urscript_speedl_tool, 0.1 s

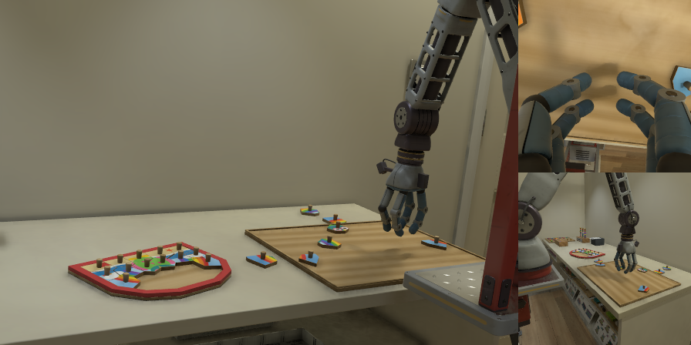R 363 410 1529, -1 100 0, 78 1 63, 28, tips 18 -22 146, 18 22 147, -18 22 146, -18 -22 147. Camera 478, 2 20 98, 100 -9 0

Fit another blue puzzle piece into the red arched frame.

speedl(in_tool([-0.057, 0.276, 0.017, 0.00, 0.00, 0.00]), a=5)
rq_move(198)
set_thumb([0.000, 0.000, 0.000])
set_index([0.000, 0.000, 0.000])
set_middle([0.000, 0.000, 0.000])
set_ring([0.000, 0.000, 0.000])
